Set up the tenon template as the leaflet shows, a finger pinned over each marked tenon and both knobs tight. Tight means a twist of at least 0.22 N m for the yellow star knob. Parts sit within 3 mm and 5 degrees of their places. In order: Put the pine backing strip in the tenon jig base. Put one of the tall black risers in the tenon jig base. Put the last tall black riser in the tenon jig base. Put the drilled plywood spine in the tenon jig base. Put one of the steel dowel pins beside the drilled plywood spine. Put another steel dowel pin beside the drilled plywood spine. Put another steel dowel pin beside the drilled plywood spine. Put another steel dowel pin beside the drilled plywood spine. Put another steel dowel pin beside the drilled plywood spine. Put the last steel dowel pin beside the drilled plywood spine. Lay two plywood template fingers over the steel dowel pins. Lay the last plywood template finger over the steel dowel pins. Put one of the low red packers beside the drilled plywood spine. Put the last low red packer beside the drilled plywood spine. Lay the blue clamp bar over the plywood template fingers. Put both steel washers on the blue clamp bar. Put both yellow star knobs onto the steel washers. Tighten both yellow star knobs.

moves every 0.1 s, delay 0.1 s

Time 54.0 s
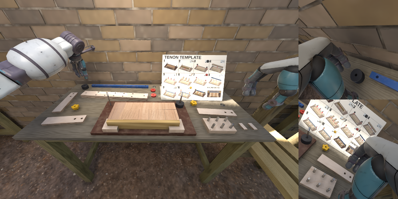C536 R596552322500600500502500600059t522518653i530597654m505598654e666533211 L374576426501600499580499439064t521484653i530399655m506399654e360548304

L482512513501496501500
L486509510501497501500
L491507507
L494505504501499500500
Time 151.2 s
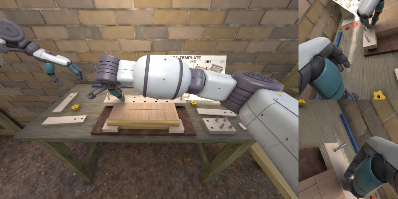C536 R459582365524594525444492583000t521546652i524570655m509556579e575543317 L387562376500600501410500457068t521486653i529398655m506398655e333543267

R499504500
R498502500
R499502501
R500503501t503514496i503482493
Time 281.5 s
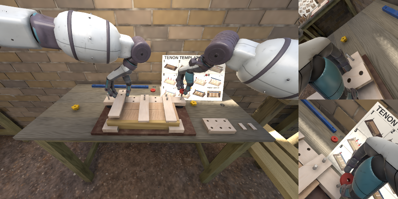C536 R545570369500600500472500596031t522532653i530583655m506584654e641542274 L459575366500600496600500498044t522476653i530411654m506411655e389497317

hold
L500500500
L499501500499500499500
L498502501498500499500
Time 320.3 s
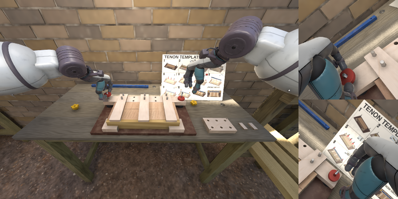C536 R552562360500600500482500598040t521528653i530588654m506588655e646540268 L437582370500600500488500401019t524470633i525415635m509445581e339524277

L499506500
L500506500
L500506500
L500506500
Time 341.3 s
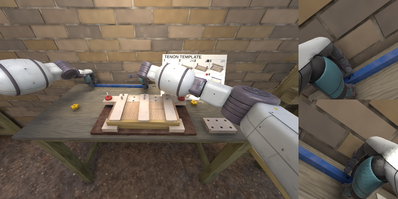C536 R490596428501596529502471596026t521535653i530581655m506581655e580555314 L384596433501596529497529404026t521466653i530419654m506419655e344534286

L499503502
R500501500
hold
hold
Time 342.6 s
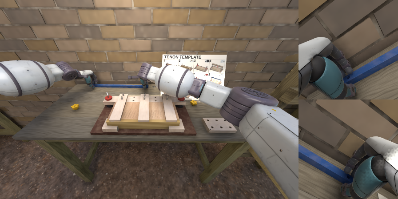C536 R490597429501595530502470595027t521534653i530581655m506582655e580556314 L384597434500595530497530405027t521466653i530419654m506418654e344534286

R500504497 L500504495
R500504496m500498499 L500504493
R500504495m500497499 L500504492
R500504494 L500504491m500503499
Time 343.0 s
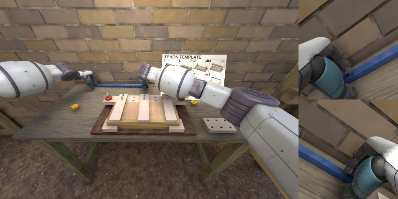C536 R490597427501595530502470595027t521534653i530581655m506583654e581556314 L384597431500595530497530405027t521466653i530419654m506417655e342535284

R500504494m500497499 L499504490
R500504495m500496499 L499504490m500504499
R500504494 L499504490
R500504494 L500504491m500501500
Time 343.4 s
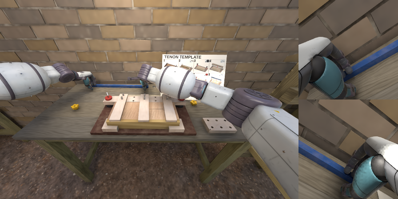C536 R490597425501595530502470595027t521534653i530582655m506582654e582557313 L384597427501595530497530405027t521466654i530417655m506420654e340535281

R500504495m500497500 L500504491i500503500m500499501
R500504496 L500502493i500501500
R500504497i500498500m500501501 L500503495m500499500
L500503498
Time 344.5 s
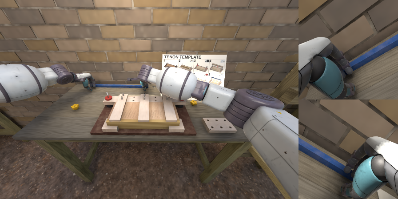C536 R490597423500595530503470595027t521534653i530582655m506581654e583557313 L384598424501596529497529404024t521463652i530419655m506419654e339536278

R499503499 L499501501t500507502
Ri500501500 L500499501
R499499501i500504501 L500498501t500507502
R500497500t501499500 L500496501
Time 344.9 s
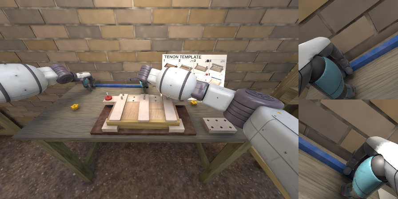C536 R490597422501596529502471596025t521535653i530579654m506581654e583557313 L384597424501596529497529404028t521468654i530419655m506419654e339535278

R500496500 L499495502t501503500
R500496500 L499494502t500499499
R500497501 L500494503500499500500t500496499
R500497501 L500494503t500496499
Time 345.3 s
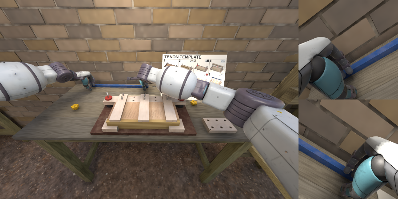C536 R490596423501596529502471596026t522534653i530581654m506581654e583556313 L384595425500596529498529404029t521469654i530419655m506419654e339535279

R500497501 L500495503500499500500t500497500
R500497502 L498497503500497500500t500498500
R500497503 L498498504501495500500
R500498505 L497500505501494500500
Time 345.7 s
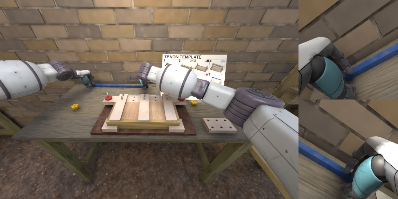C536 R490595423501596529502471596026t522534653i530581654m506581654e583556313 L383594426499596530502530404026t522466653i530419655m506419654e339535280

R501499506 L497500504500495500500
R501500506500501500500 L497500504500495500500
R501500506 L497500503500494500500
R500499506 L497500503500494500500
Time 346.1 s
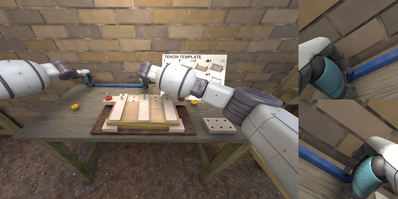C536 R490594426501596529503471596026t522534653i530581654m506581654e581556314 L382594428497596529509530405026t522466653i530419655m506419654e341535281

R501500506 L497499504500495500500
R501500506 L498499504500495500500
R501500506 L497500504500495501500
R501500506e497496501 L497500504500495501500
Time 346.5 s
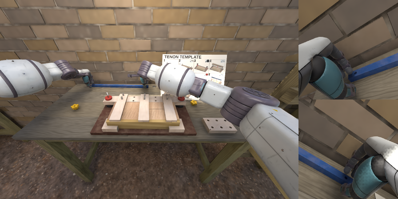C536 R490594428501596529503471596026t522534653i530581654m506581654e580556314 L381594429495596529516530406026t522466653i530419655m506419654e342535283

R501501506 L497500504500495500500
R500501505 L497500505500495500500
R499502504 L497501505500495500500
R499501505 L499501506500496500500
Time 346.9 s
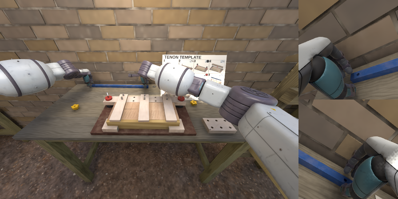C536 R491595431501596529503471596026t522534653i530581654m506581654e579555315 L379594431493596529523529407026t522466653i530419655m506419654e343535286

R500502504 L499501506500497500500
R500502502 L500501506
R500502502 L499500506500499501500
R500502502 L499500506500499501500e504496505
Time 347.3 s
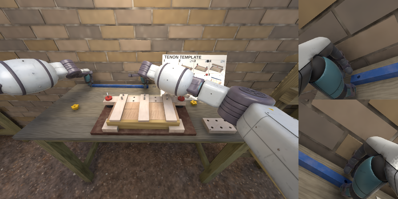C536 R490596432501596529503471596026t522534653i530581654m506581654e578555315 L379594434492596528526529408026t522466653i530419655m506419654e345535288

R500502502 L499500506500499500500
R500503501 L500502506
R500503500 L501503505
R500503500 L501504505
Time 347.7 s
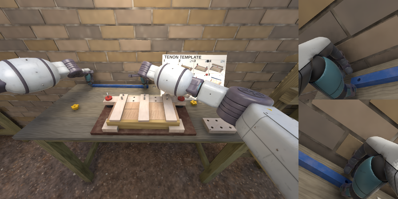C536 R490597432501596529503471596026t522534653i530581654m506581654e577556315 L379595436492596528526529408026t522466653i530419655m506419654e347535290

R500503500 L500504504
R500503500 L500505502
R500503500 L499506500
L500505499
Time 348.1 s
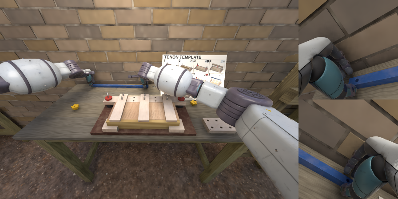C536 R490598432501596529503471596026t522534653i530581654m506581654e577557315 L379597437492596528526529408026t522466653i530419655m506419654e347535291

R500501501 L500503499
L500501500
hold
hold
Rt500501500
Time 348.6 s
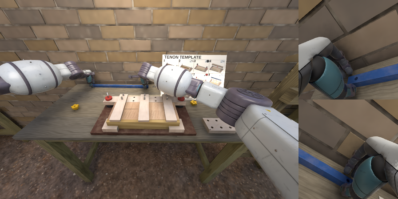C536 R490598433501596529503471596026t522534653i530581654m506581654e577557315 L379598437492596528526529408026t522466653i530419655m506419654e347536291

R501501500 L500501500
R501501499 L500502499
R500501499499501500500t499500500 L500502499499501500500
R500501499498500500500 L499501498497502499500
R500501498496500500500 L498501497496504499500
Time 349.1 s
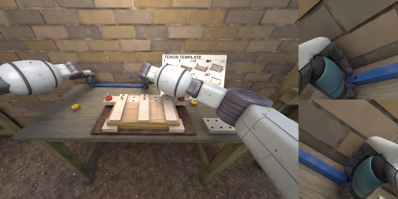C536 R490598432501596528504472596024t521536653i530581654m506581654e577557315 L379598437493596527525528407026t522465653i530419655m506419654e347536291

R501500497495500500500 L498501495496505499500
R500500497494500500500t499498500 L499501494495506499500
R500500497494499500500 L498501494494506498500
R500501496493499500500t500499500e497493502 L498501494493507498500
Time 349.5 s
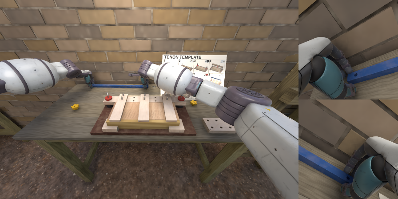C536 R491598431501598520503480598027t521535653i530582654m506582655e576556315 L379598434496598520518521404027t522465653i530417655m506419654e346535290

R499501495493500500500i499500500 L498502493492507499500
R499502495493500500500i499499500 L498502493492507499500i500503500
R499502495493499500500m500499500 L497501493493507499500e501495502
R501501496493499500500 L497499494493507499500
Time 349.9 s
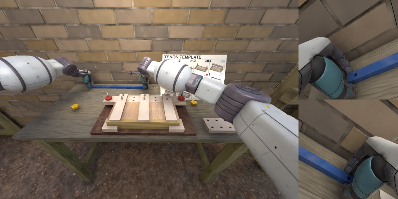C536 R491599428501599510502490599027t521534653i529582655m506582655e574553316 L378599431499599510508510401026t522465653i530418655m506419654e347533290

R500500496493500500500 L498499494494506500500
R500500496494500500500 L498500495495505500500
R500500497495500500500m500499500 L499501496495504499500i500502499
R500500498i501499500 L499501497496503499500
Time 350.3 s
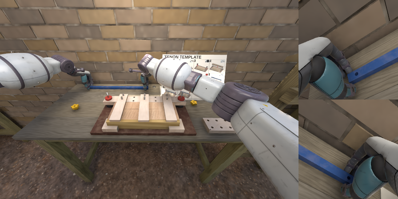C536 R491599426500600502502498600027t521534653i529582655m506582655e572552317 L377599428500600503501503400026t522465653i530419655m506419654e347533291

R500500499498500500500 L499501498497502500500
Ri501499500m501499499
R500500499i500499500
L500500500
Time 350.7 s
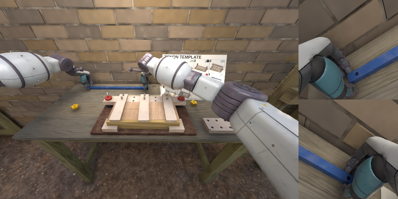C536 R491599426500600500502500600026t521534653i530581655m506581654e572552317 L377599428500600500499500400025t522465653i530420654m506419654e348533291

Rm500499500 L500500500500501500500i500500499
Li499500500
Rm499499500 L500500500500500500500i499500500
Li500500501
Ri499500500
Lt500502500i501498500m500498500
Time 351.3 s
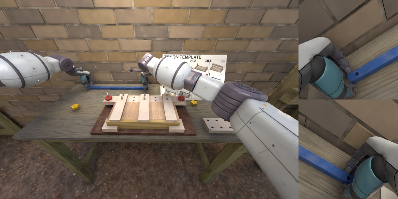C536 R491599426500600500502500600026t521534653i530581655m506581654e572552317 L377599428500600500498500400026t522465653i530419655m506419654e348533291

L500500501
R500500501m500500501 L501500502i500498500
Ri501500500m501500500 L503500502
R500501501m500501500 L505501501
L507501500
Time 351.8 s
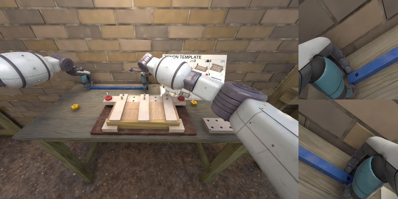C536 R491599426500600500502500600026t521534653i530581655m506581655e571552317 L378599428500600500498500400030t521467653i530417655m506417654e348533292

R499500501 L508500500
L510500500
L511501500
L509501499
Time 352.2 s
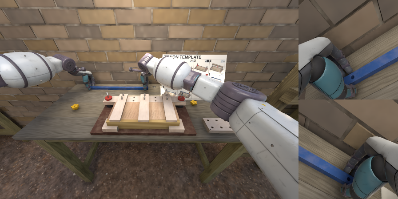C536 R490599426500600500502500600027t521534653i530581655m506582655e571552317 L381599428500600500498500400030t521467653i530417655m506417654e349533293

L507501499
L504500500
hold
R500501500
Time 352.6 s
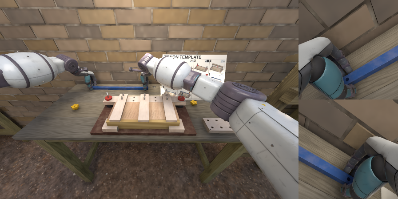C536 R490599426500600500502500600027t521534653i530581655m506582655e571552317 L384600428500600500498500400030t521467653i530417655m506417654e349533293

L500500500
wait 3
L500501500
R500501501
R500502501 L500502500
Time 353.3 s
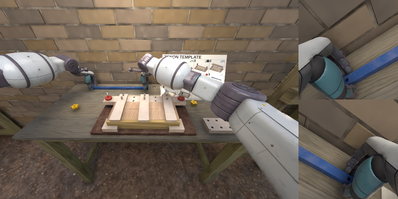C536 R490599426500600500502500600027t521534653i530581655m506582655e571552317 L384600428500600500498500400030t521467653i530417655m506417654e349533293

R499502500
hold
R500502500t501501500i500498500m500498500 L500502500t500497500i500502500m500501500
Rt501505500i500494500m500495500 Lt500494500i500505500m500505500
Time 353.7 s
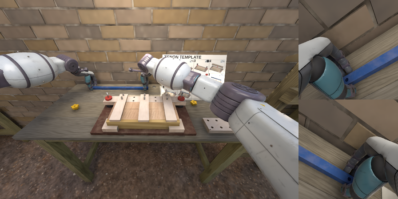C536 R490600427500600500502500600026t521534653i530581655m506582655e571553317 L384600428500600500498500400029t521467653i530417655m506417654e349533293

Rm500495500 Li500506500
Ri500495500m500495500 Lt500494500i500506500m500505500
Rt500504499i499496499m500499499 Lt500497500i500503500m501500500
Rt501514496i499490497m500496498 Lt501490497i500506498m500502499
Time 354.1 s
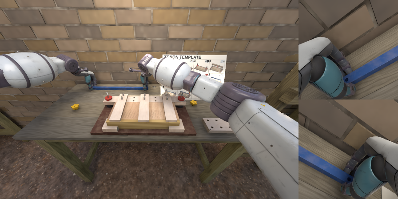C536 R490600427500600501502499600019t521538653i530577655m505577654e571553317 L384600428500600500498500400019t521462653i530423655m506422654e349533293

Rt502523492i499485494m501493496 Lt502480494i500512496m500505498
Lt502476492i500514495m500507497
Rt502522493i500484494m501492497 Lt502478492
Rt503523492i500482494m500491497 L500501500t502477493i499515495m500508498
Rt503525492
Lt502477492i499516494m500508497
Rt502524492
Rt502523492i499483494 Lt502479493i500514495m501507497
Rt502522493i499484495m500492497 Lt502480494
Rt502523492i499483494 Lt502477492i500515495m501508497
R500501500t503525492i499482494m501491497 Lt503475491i500517494
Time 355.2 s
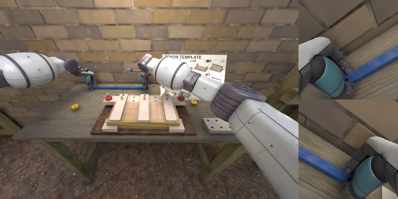C536 R490600426500600500502500600017t521539653i529576655m506577654e571553317 L384600428500600500498500400017t522460653i531423654m506423654e349533293

Rt503525491 L499500500t503474491m500509497
R500500500 L500499500
R500499499 L500498500
R500498499 L500497500
R501497500 L500495500
R501491499 L500490499
R500485497 L500484497
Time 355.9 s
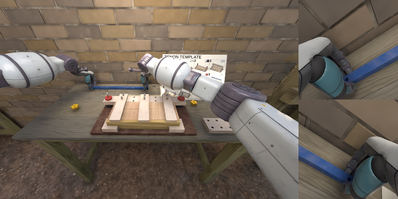C536 R490599426500600500502500600017t521539653i529576655m506577655e571552317 L384599428500600500498500400017t522460653i531423654m506423654e349533293

R500477494 L499477495
R500472491 L500472492
R502469487 L501470488
R503470484e514485498 L503470484e492490488
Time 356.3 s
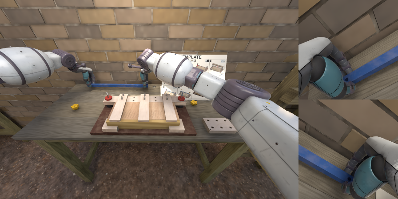C536 R490590423500600500502500600017t521539653i529576655m506577655e574548316 L384590426500600500498500400017t522460653i531423654m506423654e347530290

R505472480e517485497 L506472480e490490485
R506474478499499500500e518488496 L508474476
R508476476e520490494 L509477474
R510480475e521492494 L510479473
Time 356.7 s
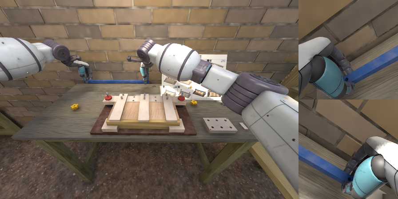C536 R492579415500600501501499600017t521539653i529576655m506577655e581543315 L386579417500600500498500400017t522460653i531423654m506423654e342527283

R513481475e523493493 L513480474
R516483475e524495492 L516482475
R518483476e525494490 L519483476
R520486476e525495489 L521485475
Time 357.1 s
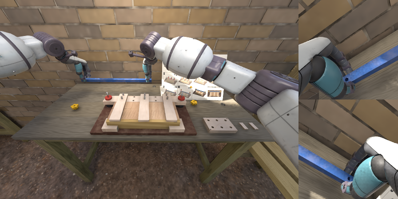C536 R498571405500600501501499600017t521539653i529576655m506577655e592540311 L391571406500600501498501400017t522460653i531423654m506423654e339526277

R522487476e526496488 L522487475
R523489476e527497488 L523489475
R524490477e527497487 L524491476
R525492478e527498486 L525493477
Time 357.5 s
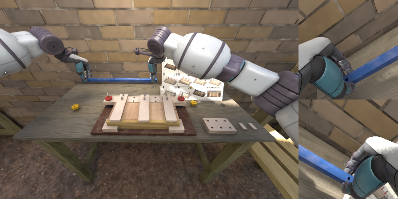C536 R507567395500600501501499600017t521539653i529576655m506577655e603540306 L400567396500600501498501400017t522460653i531423654m506423654e337526273

R526492478e527499485 L526494478
R526496478e526501484 L527497478
R526498479e526501483 L527497480
R527498480e526501482 L528497481
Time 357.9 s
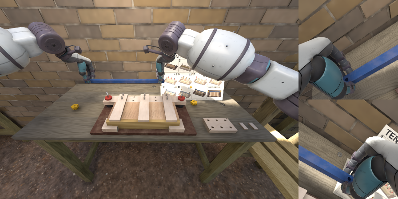C536 R517565386500600501501499600017t521539653i529576655m506577655e614540299 L411565387500600501499501400017t522460653i531423654m506423654e336525273

R528500480e526503481 L529500481
R529499481e526502480 L530499482
R529500481e526502479 L531500482
R529501481e526502478 L530500482m501510496
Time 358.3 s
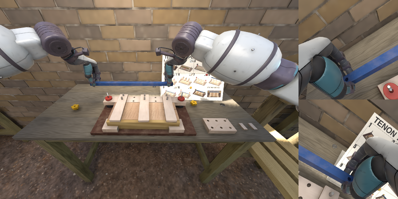C536 R529565378500600500501500600017t521539653i529576655m506577655e625541291 L423565379500600500498500400017t522460653i531423654m506423654e338524275

R527499483e523501479 L529499484
R525499485e521501480 L527499485
R522501488e518502482 L523501487
R518504490e515503484 L519505489
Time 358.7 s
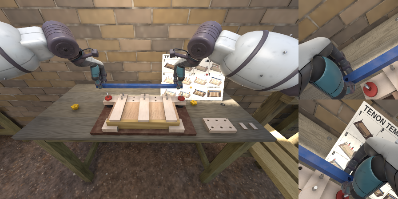C536 R540565371500600500501500600017t521539653i529576655m506577655e634542282 L434565373500600500498500400017t522460653i531423654m506423654e340522279

R512507493 L513508493
R507508496 L508509496
R502508499 L503508499
R500505500 L501504500
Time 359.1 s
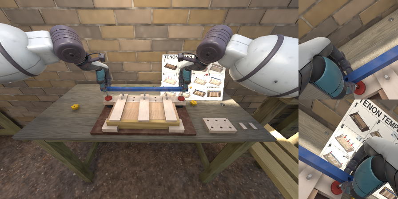C536 R545568369500600500501500600017t521539653i529576655m506577655e637544278 L439569370500600500498500400017t522460653i531423654m506423654e341523280

L500501500
hold
hold
Rt502525492m500491496
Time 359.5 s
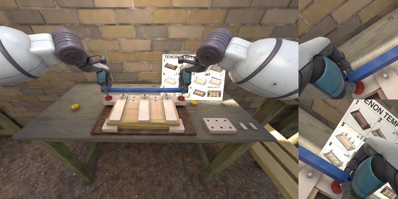C536 R545569369500600500501500600017t521539653i529576655m506577655e637544278 L439570370500600500498500400017t522460653i531423654m506423654e341523280

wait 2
R499500500 L500499499
R499501499 L499500498
R499501499 L499501498
R500501499t502524492i501483494 L500501499
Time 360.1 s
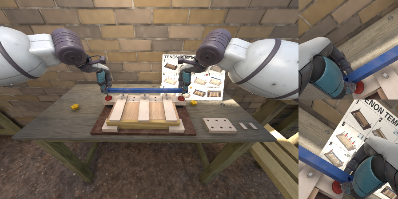C536 R545570369500600500501500600017t521539653i529576655m506577654e637544278 L439570370500600500498500400017t522460653i531423654m506423654e341523280

hold
R500501500 L501500500
R500500500 L500500500
R500501499 L500501499
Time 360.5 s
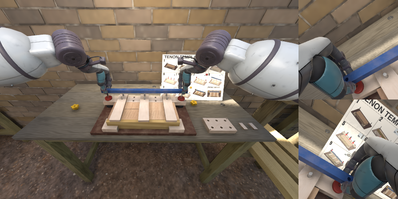C536 R545571369500600500501500600017t521539653i531576655m506577654e637545278 L439571370500600500498500400017t522460653i531423654m506423654e341523280

R500501499 L500502499
R500502499 L500502499
R499502500 L500503500
R500503500 L500504500
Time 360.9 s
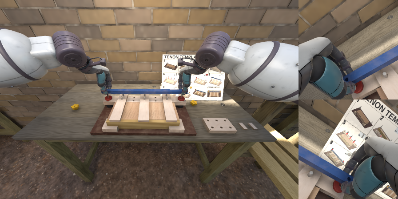C536 R545572368500600500501500600017t521539653i531576655m506577654e637545278 L439572370500600500498500400017t522460653i531423654m506423654e341524280

R500504500 L500504499
R500504500 L500504499
R499504500 L500504499
R499504500 L500504499
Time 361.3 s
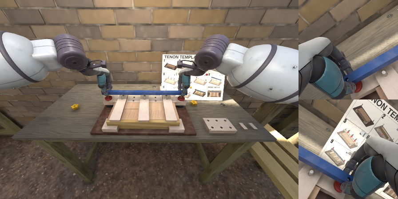C536 R545574369500600500501500600017t521539653i531576655m506577654e637547278 L439574370500600500498500400017t522460653i531423654m506423654e341524280

R499504499 L500504499
R499504499 L500503499
R499503500 L500503499
R500503500 L501503499
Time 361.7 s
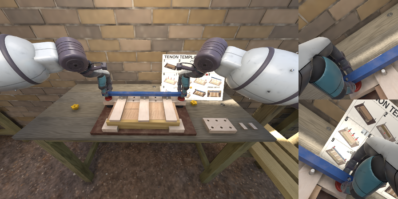C536 R545576369500600500501500600017t521539653i531576655m506577654e637548278 L438576370500600500498500400017t522460653i531423654m506423654e340525280

R500503499 L501503500
R500504499 L500504500t504475491m500510495
R500503500 L500504500
R500503500 L500504499
